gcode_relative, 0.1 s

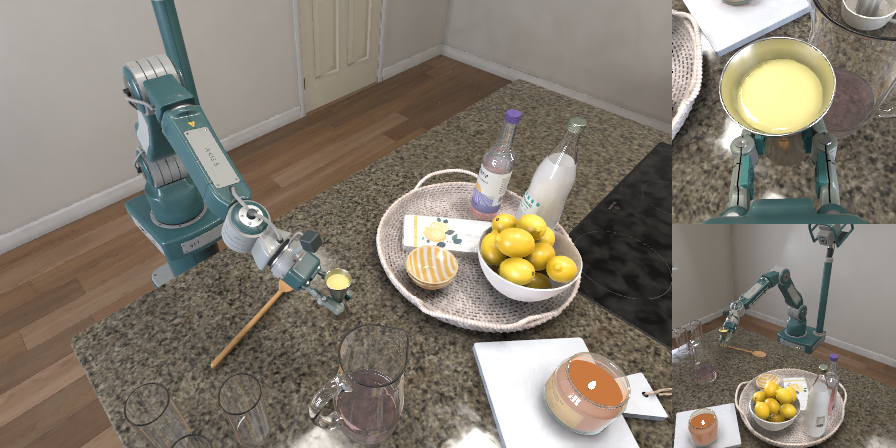R 732 -26 188, 85 27 -45, 30 -95 0, 21. Base. Camera 1030 -324 776, -52 50 -70, 70 71 -1

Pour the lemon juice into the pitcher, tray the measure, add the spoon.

G91 G1 X2.2 Y-0.4 Z16.0 A0.0 B0.0 C0.0 S15.0
